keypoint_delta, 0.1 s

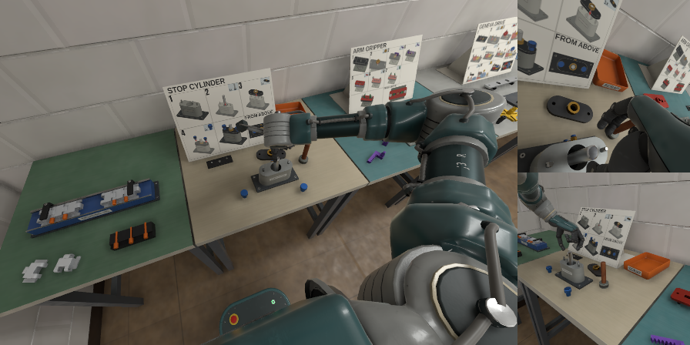R 64 517 446, 0 100 0, 31 0 95, 44, tips 15 17 124, 23 76 125, 6 76 126, -10 40 66, -21 40 59. Base. Head -20 55. Camera 670, 0 82 57, 100 0 0

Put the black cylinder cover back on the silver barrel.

R495503534488501511513500490t500500500i500500500m500500500r500500500l500500500 B500500500
